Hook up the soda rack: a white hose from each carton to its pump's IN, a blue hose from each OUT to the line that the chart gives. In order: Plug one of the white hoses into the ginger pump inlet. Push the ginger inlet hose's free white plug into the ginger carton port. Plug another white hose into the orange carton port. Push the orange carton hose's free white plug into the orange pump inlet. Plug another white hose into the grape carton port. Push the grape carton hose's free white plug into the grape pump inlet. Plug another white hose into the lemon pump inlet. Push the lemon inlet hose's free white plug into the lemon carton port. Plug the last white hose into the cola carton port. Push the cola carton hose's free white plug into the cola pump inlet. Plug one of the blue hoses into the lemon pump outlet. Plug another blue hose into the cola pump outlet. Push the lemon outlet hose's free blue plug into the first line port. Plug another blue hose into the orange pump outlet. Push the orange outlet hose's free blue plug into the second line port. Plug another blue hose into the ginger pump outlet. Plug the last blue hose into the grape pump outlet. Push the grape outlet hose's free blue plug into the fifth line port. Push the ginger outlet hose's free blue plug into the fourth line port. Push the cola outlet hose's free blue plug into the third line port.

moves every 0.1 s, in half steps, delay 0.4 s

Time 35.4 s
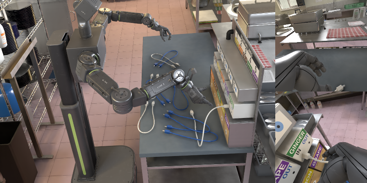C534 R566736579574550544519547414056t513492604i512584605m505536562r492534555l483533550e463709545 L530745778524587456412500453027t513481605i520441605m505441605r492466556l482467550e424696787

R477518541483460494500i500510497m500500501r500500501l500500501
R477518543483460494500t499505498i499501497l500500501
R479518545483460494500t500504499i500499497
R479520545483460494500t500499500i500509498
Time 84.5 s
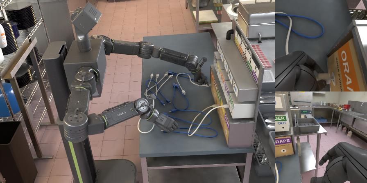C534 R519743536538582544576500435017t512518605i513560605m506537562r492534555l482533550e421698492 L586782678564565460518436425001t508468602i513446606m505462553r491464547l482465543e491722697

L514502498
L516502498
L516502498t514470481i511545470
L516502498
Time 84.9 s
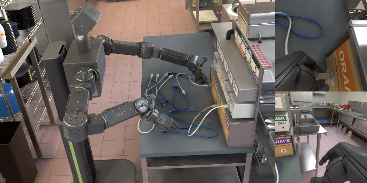C534 R519742536538582544576500435017t512518605i513560605m506537562r492534555l482533550e421698492 L586782678564565460519436425000t506466601i512444606m505462553r491464547l482465543e491722695

Lt514469481i510545472
L500502500
hold
hold
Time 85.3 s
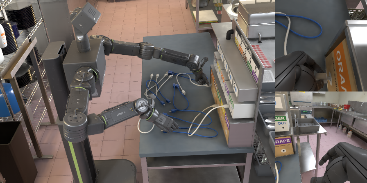C534 R519742536538582544576500435017t512518605i513560605m506537562r492534555l482533550e422698492 L587782678564566460519436426000t503464600i512444606m505462553r491464547l482465543e492722692

hold
hold
hold
L500502498500502498500
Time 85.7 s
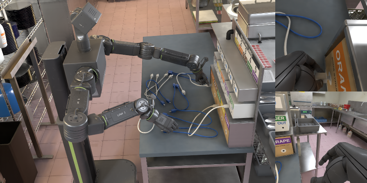C534 R519743536538582544576500435017t512518605i513560605m506537562r492534555l482533550e422698492 L587782678564566460519436426000t503463600i513443606m505462553r491464547l482465543e492722692

L498502498
L496504498
L494504499
L492502499
L490502499
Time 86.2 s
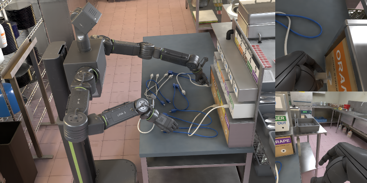C534 R519743536538582544576500435017t512518605i513560605m506537562r492534555l482533550e422698492 L587782678564565460519436425000t504463600i513443606m505462553r491464547l482465543e492722693

hold
hold
hold
hold
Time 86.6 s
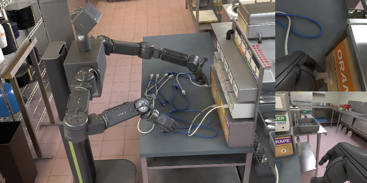C534 R519743536538582544576500435017t512518605i513560605m506537562r492534555l482533550e421698492 L587782678565565460518436425000t505464601i514443606m505462553r491464547l482465543e491722695

L494500501t510469480i508545472
L496498502
L498496502
L498494502
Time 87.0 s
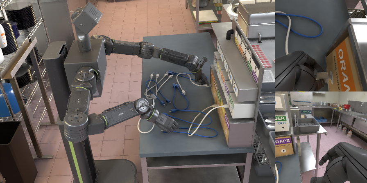C534 R519743536538582544576500435017t512518605i513560605m506537562r492534555l482533550e421698492 L586782678565565460518436425000t506464601i514443606m505462553r491464547l482465543e491722696

L498494502
hold
hold
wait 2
Lt506484492i503526490
